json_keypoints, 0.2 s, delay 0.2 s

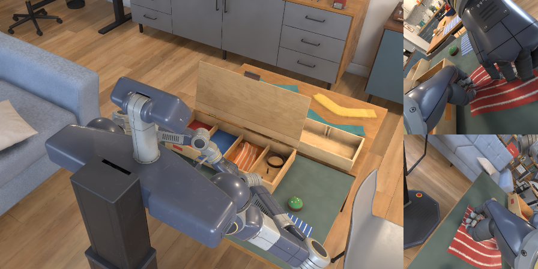R 293 -55 19, -1 2 -100, -8 100 2, 0, tips 16 42 121, 21 56 124, 4 58 124, -13 55 122, -28 57 109. L 419 -40 19, 0 -2 -100, -15 99 -2, 0, tips 16 -42 122, 21 -57 125, 4 -57 124, -12 -54 122, -27 -56 110. Base. Camera -506 -506 1207, 64 40 -66, 53 -85 0
{"right": {"points": [293.9, -57.7, 139.3, 294.0, -65.4, 19.1, 292.4, -45.5, 19.5], "thumb": [16.1, 42.0, 121.3], "index": [21.1, 56.3, 124.0], "middle": [4.1, 57.6, 124.1], "ring": [-12.7, 55.0, 121.8], "little": [-28.0, 57.1, 109.4]}, "left": {"points": [419.0, -36.9, 139.2, 417.6, -29.7, 19.0, 420.6, -49.5, 19.4], "thumb": [16.1, -42.5, 122.4], "index": [21.0, -57.1, 124.5], "middle": [4.1, -57.5, 124.2], "ring": [-12.0, -54.2, 121.9], "little": [-27.2, -55.9, 109.6]}, "base": [0.0, 0.0, 0.000]}

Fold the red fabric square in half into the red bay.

{"right": {"points": [293.0, -55.4, 164.9, 293.7, -63.1, 44.8, 292.3, -43.1, 45.1], "thumb": [16.1, 44.5, 121.0], "index": [21.0, 53.9, 123.2], "middle": [4.1, 58.0, 124.1], "ring": [-12.7, 54.9, 121.8], "little": [-27.9, 56.6, 109.4]}, "left": {"points": [418.2, -38.9, 164.6, 417.4, -31.0, 44.5, 420.5, -50.8, 44.8], "thumb": [16.1, -47.4, 120.4], "index": [21.0, -52.1, 123.5], "middle": [4.1, -55.1, 123.6], "ring": [-12.0, -53.7, 121.9], "little": [-27.2, -55.0, 109.6]}, "base": [-0.1, 0.0, 0.000]}
